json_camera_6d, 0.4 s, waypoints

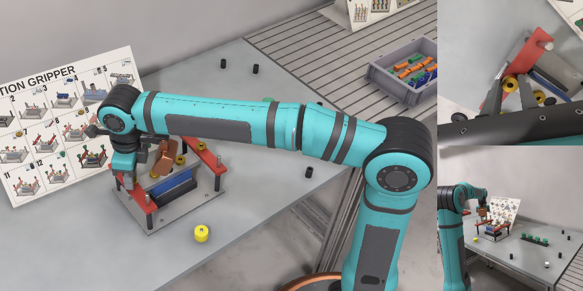R -211 81 1182, -5 70 71, 8 -71 70, 27. Base. Camera 1031, 4 -70 -72
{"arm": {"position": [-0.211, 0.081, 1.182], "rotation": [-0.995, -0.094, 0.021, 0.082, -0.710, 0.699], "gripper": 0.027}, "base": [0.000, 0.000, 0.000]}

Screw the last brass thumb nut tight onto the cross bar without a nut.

{"arm": {"position": [-0.210, 0.081, 1.182], "rotation": [-0.995, -0.093, 0.022, 0.082, -0.710, 0.699], "gripper": 0.042}, "base": [0.000, 0.000, 0.000]}
